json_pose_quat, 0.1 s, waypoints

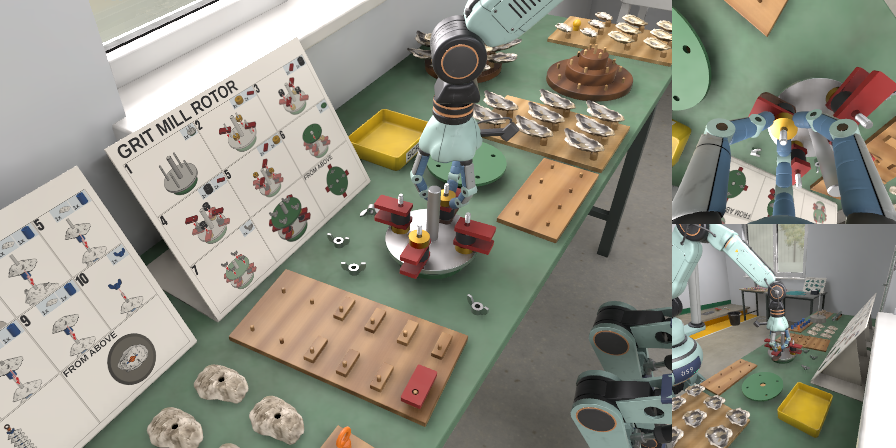R 442 165 826, 0 0 -100, 2 100 0, 25, tips 0 -21 146, 18 10 145, -18 10 146. Base. Camera 200 930 1441, 39 -66 -65, -88 -47 -6
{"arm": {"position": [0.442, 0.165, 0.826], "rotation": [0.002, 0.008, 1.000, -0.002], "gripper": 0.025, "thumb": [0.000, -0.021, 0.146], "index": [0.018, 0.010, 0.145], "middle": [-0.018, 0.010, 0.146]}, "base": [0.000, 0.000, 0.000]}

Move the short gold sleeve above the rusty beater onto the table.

{"arm": {"position": [0.442, 0.165, 0.856], "rotation": [0.002, 0.012, 1.000, -0.001], "gripper": 0.011, "thumb": [0.000, -0.015, 0.144], "index": [0.011, 0.007, 0.143], "middle": [-0.010, 0.005, 0.143]}, "base": [0.000, -0.001, 0.000]}
